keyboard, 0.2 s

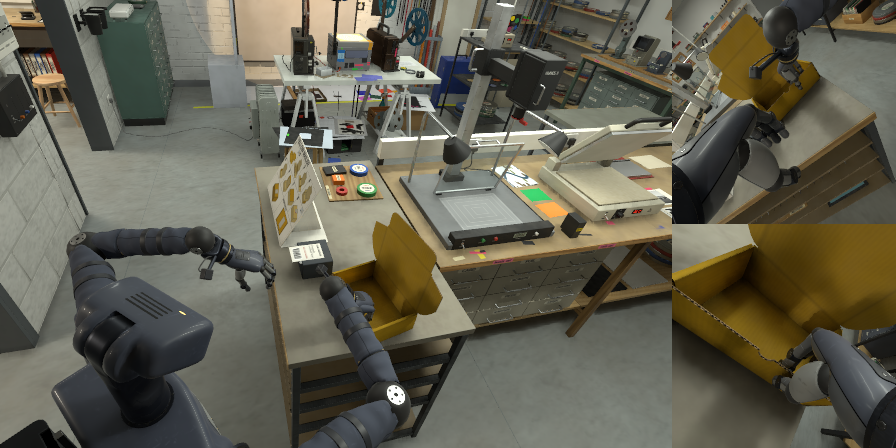R 134 953 717, 0 100 0, 87 0 49, 0, tips 17 39 124, 21 50 126, 8 50 124, -12 49 120, -27 48 109. L -164 840 723, 17 99 3, -97 17 -15, 44, tips 15 -17 124, 21 -76 125, 4 -76 125, -13 -76 121, -28 -79 110. Base. Camera 1860, 5 63 77, 100 -8 0

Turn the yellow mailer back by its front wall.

R> a4 w11 e5 L> x1
